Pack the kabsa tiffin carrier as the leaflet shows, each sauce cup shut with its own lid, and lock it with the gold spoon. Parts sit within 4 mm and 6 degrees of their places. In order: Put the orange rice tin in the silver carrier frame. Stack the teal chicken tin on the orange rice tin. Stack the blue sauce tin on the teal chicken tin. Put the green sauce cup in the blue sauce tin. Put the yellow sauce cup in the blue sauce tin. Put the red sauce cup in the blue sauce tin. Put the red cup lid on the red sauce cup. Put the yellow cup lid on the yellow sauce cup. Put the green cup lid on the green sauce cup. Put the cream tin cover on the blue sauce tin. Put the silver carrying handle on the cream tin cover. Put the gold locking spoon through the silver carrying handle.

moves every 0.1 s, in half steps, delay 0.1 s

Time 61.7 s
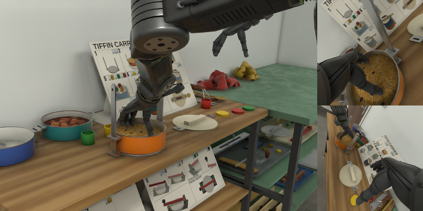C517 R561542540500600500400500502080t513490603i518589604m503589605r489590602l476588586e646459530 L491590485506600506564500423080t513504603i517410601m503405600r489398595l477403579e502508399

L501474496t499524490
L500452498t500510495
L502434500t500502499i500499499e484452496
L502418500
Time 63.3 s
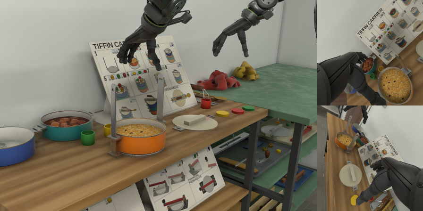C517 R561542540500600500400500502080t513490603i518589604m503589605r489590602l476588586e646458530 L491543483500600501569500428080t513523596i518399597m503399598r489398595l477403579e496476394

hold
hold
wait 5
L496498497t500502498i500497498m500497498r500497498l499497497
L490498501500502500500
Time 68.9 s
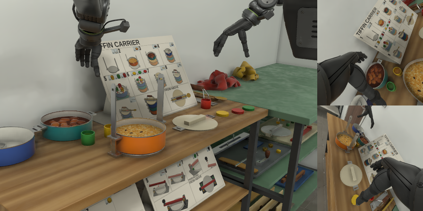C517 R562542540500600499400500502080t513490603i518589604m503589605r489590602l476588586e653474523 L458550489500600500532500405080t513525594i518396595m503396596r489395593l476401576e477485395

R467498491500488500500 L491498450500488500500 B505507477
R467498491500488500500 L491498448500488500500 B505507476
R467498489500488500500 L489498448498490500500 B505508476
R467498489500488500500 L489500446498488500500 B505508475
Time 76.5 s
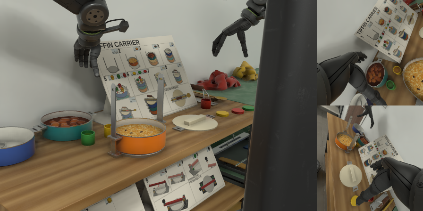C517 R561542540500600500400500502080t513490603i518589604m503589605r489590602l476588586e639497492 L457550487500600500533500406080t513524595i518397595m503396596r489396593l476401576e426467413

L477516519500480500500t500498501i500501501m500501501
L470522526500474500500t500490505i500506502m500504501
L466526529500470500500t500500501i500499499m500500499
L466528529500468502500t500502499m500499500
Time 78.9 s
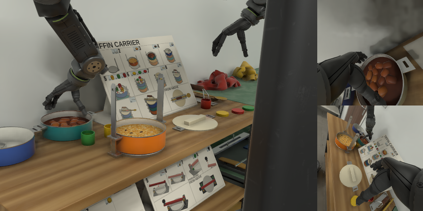C517 R561542540500600500400500502080t513490603i518589604m503589605r489590602l476588586e639497492 L434586509500600500590500457080t512524595i518397595m503397597r489396594l476401576e442489445

hold
hold
hold
L504498501
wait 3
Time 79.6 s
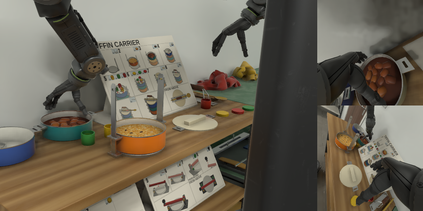C517 R561542540500600500400500502080t513490603i518589604m503589605r489590602l476588586e639497492 L434586509500600500590500457080t512524595i518397595m503397597r489396594l476401576e443490445

hold
L501500496
L499504496
L499508496
L499510496
L499512496
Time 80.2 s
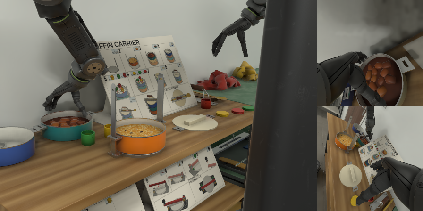C517 R561542540500600500400500502080t513490603i518589604m503589605r489590602l476588586e639497492 L434587509500600500590500457080t512524595i518397595m503397597r489396594l476401576e443490445

L499514494
L499514496
L501516496
L500516498
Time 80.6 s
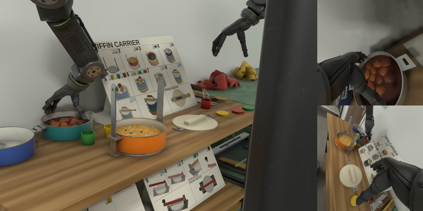C517 R561542540500600500400500502080t513490603i518589604m503589605r489590602l476588586e639497492 L433589508500600500590500457080t512524595i518397595m503397597r489396594l476401576e444492445

L500516498e514510514
L500516498
L500516498
L500516498
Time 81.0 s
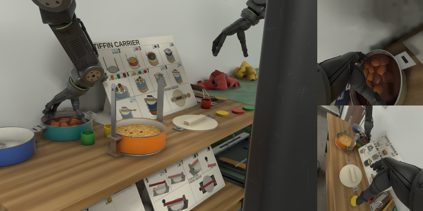C517 R561542540500600500400500502080t513490603i518589604m503589605r489590602l476588586e639497492 L433592508500600500590500457080t512524595i518397595m503397597r489396594l476401576e446493446

L500514498
L500510498
hold
hold
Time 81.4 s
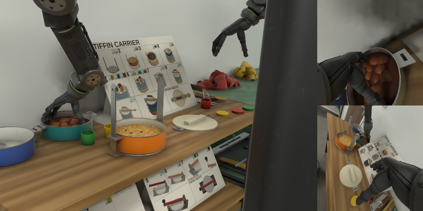C517 R561542540500600500400500502080t513490603i518589604m503589605r489590602l476588586e639497492 L433595508500600500590500457080t512524595i518397595m503397597r489396594l476401576e447495447

L500500498
hold
Lm501500500
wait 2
Lt501506495i500494496m501494495r500494495l499495494
Lt501507494i500493494m500491492r500493494l498495494
Lm500493494l498495494
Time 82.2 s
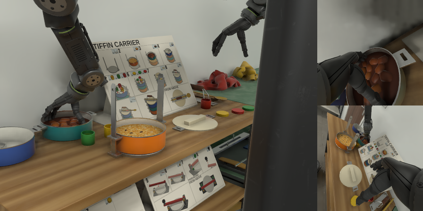C517 R561542540500600500400500502080t513490603i518589604m503589605r489590602l476588586e639497492 L433595508500600500590500457080t512526593i518394594m504394595r489394592l476399575e448495447

Lt501506494m499494495r500495496l499497496
Lt501508493m499495497r500495496l499497496
Lt501509492i500498499r500494495
Lt501510491
Lt501511490m499495497r500494495
Lt502512489r500493495
Lt502513488i499498499m498495497r500493494
Lt503514487m498494497r499492494
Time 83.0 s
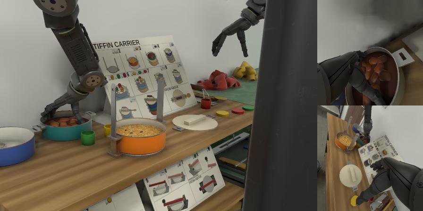C517 R561542540500600500400500502080t513490603i518589604m503589605r489590602l476588586e639497492 L433595508500600500590500457080t512525593i518391591m504391591r490392589l474395571e448496447

Lt503515486
Lt503516485i500497498r499491493
Lt503517484r499490493
Lt504518483l500499499
L502496498t504519481i500497497m498494496r499489492
L504494499t504520480m498493496
L506490499t504521479r499488491
L506486499t504522478i500496497r499488490
L506484499t504522477r499487489
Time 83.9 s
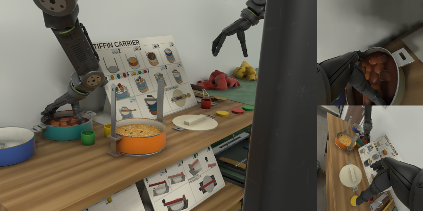C517 R560542540500600500400500502080t513490603i518589604m503589605r489590602l476588586e639497492 L434595508500600500590500457080t512525593i517391590m504391592r490392590l474395569e448495447

L504482499t503522475
L505482497t503523474m498492495r499486488
L505482497t503523473i500495496r499485487
L505484497t504523472i501494495m497491494
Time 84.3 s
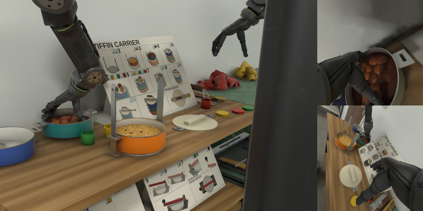C517 R561542540500600500400500502080t513490603i518589604m503589605r489590602l476588586e639497492 L434593509500600500590500457080t510526593i517392591m504391592r490392590l474395569e446494447

L504484499t505524472r499484486
L504484499t505523473i501493495r499484485
L502486498t510524473m497490494
Li502492494m497490493r500483484
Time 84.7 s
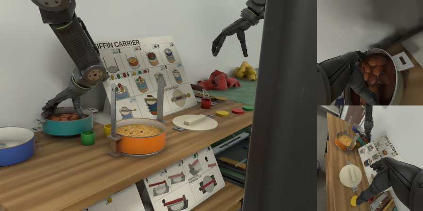C517 R561542540500600500400500502080t513490603i518589604m503589605r489590602l476588586e639497492 L435591508500600500590500457080t504526592i517392591m503391592r489392590l474395569e445493446

hold
Li502491493r500483484
Lm497490493r500483483
Li503491493r500483483
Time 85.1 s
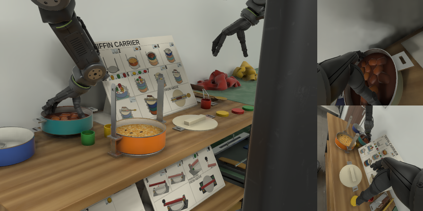C517 R561542540500600500400500502080t513490603i518589604m503589605r489590602l476588586e639497492 L435591508500600500590500457080t505525592i517392591m503390592r489391589l474395569e445492446

Lm497490493
Lt509525472r500482483
Li503491493m497490493r500482482
hold
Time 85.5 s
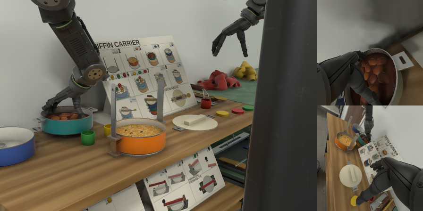C517 R561542540500600500400500502080t513490603i518589604m503589605r489590602l476588586e639497492 L435591508500600500590500457080t505525593i517391590m504389591r490390589l474395569e445492446

Lt509525471
Li503491492
L501492496r499483482
L501486496502498500500t511526471r499483482
